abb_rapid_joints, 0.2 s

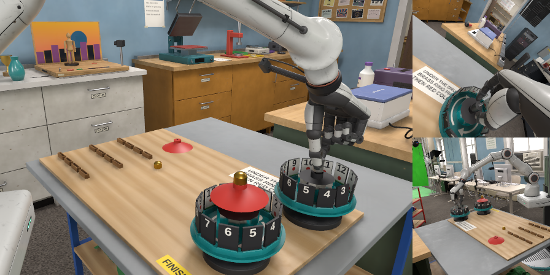R joints 0 38 76 15 41 -52, 809 79 165, -2 0 -100, 91 42 -2, 12, tips 13 43 177, 30 89 178, 10 63 99, -14 59 88, -31 58 79. Torso joints 518. Base. Camera 335 -515 465, 29 89 -34, 95 -31 2
MoveAbsJ [-0.2,38.3,76.0,15.2,40.8,-51.8], vmax, fine, tool0;
g_MoveTo 12.2;
Set_thumb [12.5,42.7,176.5];
Set_index [30.5,89.4,178.0];
Set_middle [9.6,62.9,98.6];
Set_ring [-14.2,59.0,88.3];
Set_little [-30.7,58.1,79.0];
Set_torso [518.1];
Set_base [0.0,0.0,0.0];

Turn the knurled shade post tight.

g_MoveTo 0.2;
Set_thumb [2.5,51.7,175.5];
Set_index [40.5,81.4,177.0];
Set_middle [9.6,62.8,97.8];
Set_ring [-14.4,59.1,87.8];
Set_little [-30.2,58.2,79.0];
Set_base [-0.1,0.1,0.0];
